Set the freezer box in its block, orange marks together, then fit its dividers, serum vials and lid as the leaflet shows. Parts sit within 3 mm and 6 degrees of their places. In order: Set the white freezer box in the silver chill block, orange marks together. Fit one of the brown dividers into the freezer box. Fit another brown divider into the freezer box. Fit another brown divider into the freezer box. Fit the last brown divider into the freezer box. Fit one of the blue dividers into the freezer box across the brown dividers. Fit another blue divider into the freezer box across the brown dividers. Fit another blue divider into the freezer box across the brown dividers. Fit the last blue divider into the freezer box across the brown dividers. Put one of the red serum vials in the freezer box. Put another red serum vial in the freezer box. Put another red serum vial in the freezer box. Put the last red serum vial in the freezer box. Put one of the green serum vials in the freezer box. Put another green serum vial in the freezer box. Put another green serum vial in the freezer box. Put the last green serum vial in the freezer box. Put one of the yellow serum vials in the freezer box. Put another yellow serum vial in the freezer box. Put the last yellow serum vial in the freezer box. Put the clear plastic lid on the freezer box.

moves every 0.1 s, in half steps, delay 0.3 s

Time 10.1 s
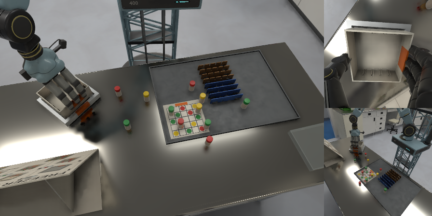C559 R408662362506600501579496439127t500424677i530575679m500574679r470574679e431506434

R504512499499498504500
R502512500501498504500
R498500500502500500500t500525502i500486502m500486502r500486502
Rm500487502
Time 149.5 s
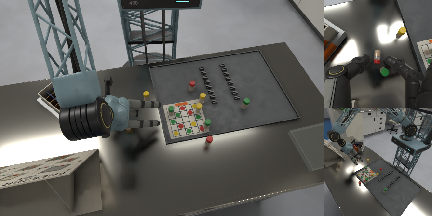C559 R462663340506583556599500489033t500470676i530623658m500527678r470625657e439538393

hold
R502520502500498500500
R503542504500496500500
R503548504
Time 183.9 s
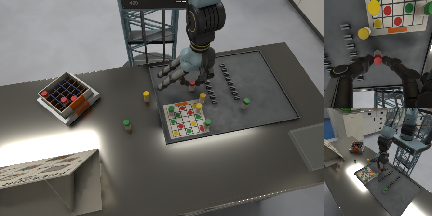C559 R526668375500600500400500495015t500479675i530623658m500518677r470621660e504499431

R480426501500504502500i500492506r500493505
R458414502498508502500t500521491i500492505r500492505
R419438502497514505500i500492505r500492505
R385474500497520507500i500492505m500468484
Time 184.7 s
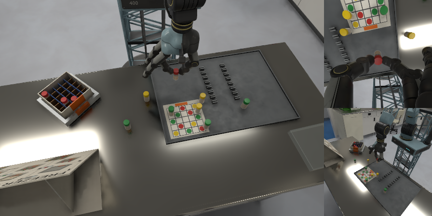C559 R506650374497600497400497507013t500481675i530604672m500518677r470604673e495491446

R370494500496524511500i500496501r500497501
R368494500496522511500
R368494498498522510500
R366496495498524510500r500497501e471504482
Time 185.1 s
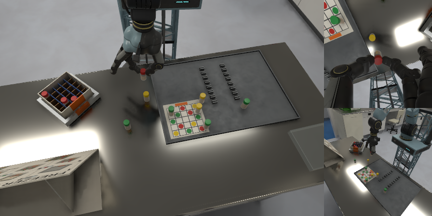C559 R477649374492600496403493524013t500481675i530597675m500518677r470600674e488489448

R367496492498524510500
R370498494498524510500
R370502498498522510500
R373504502500522510500
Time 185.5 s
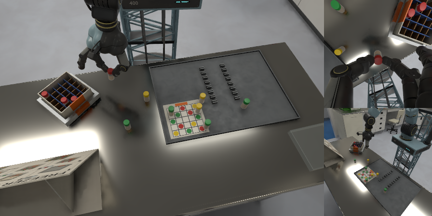C559 R449648373485599496409488540013t500481675i530594676m500518677r470596676e482490447

R389504503499520508500
R413504499499516508500
R439506499499510506500
R463510498499506504500
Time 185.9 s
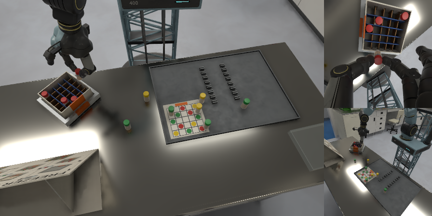C559 R421648373479598498418483555013t500481675i530594676m500518677r470595676e476492440

R477512497
R488512498500502502500
R496508499
hold
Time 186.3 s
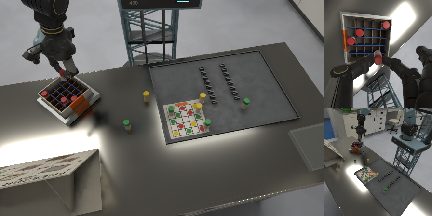C559 R410650372476597499422482560013t500481675i530594676m500518677r470595676e473495434

hold
hold
hold
R500504498
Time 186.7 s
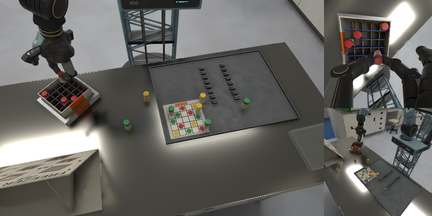C559 R409651372475597499423481561013t500481675i530594676m500518677r470595676e473496432

R501508496
R501512496
R500512498
R500510500
R500510502
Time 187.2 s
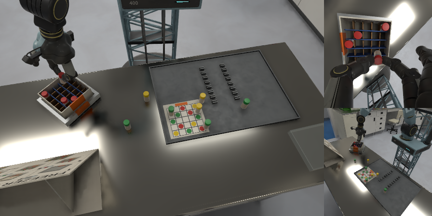C559 R409652371475597499423481561013t500481675i530594676m500518677r470595676e473497431

R500512502
R500512500
R500512498
R502510500
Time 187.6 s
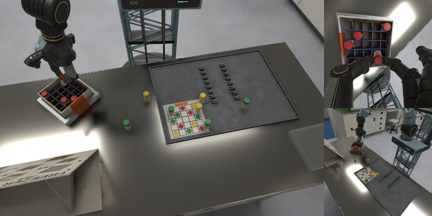C559 R409655371475597499423481561013t500481675i530594676m500518677r470595676e472498429

R506508501
R508506501
R506504501500502498500
R498504498500500490500
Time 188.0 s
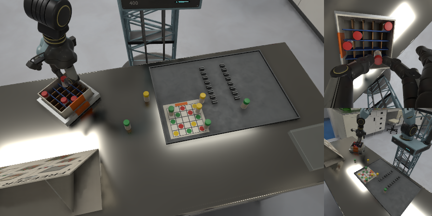C559 R409657371475597499423481561013t500481675i530594676m500518677r470595676e472499427

R490504498503500481500e456504501
R486504498503500479500e453508497
R488506498503500477500e455510495
R488504498503500477500e451512496
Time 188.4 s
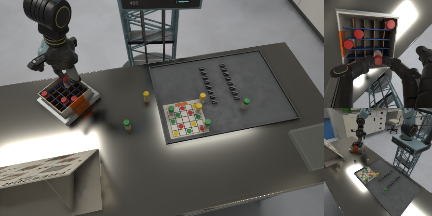C559 R410658371480598500422484561013t500481675i530594676m500518677r470595676e470499427

R490506498501500484500
R496508499t500520491
R502510502
R500512502
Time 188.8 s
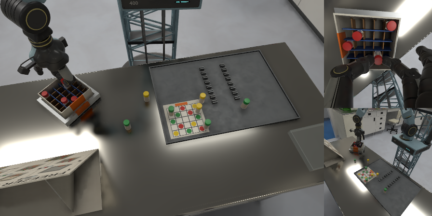C559 R407659371495600502421494561013t500481675i530594676m500518677r470595676e461501426

R498512502
R500508502
hold
R500500500
